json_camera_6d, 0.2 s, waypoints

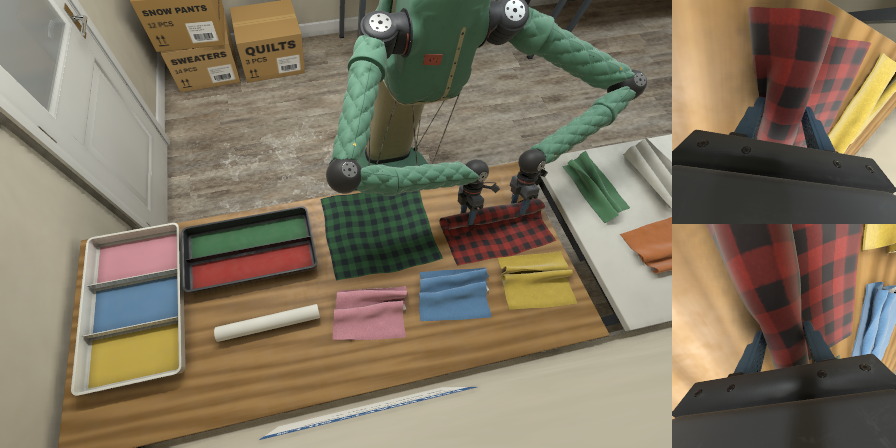R 522 -27 1386, 8 78 62, 18 60 -78, 51. L 736 -69 1405, 9 77 63, 18 60 -77, 51. Base. Camera 1272, 1 -43 -90
{"right": {"position": [0.522, -0.027, 1.386], "rotation": [0.980, -0.178, 0.093, 0.183, 0.602, -0.777], "gripper": 0.051}, "left": {"position": [0.736, -0.069, 1.405], "rotation": [0.979, -0.183, 0.091, 0.185, 0.605, -0.774], "gripper": 0.051}, "base": [0.000, 0.000, 0.000]}

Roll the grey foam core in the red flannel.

{"right": {"position": [0.522, -0.024, 1.383], "rotation": [0.980, -0.178, 0.092, 0.193, 0.713, -0.674], "gripper": 0.048}, "left": {"position": [0.737, -0.064, 1.403], "rotation": [0.977, -0.191, 0.091, 0.202, 0.715, -0.669], "gripper": 0.047}, "base": [0.000, 0.000, 0.000]}
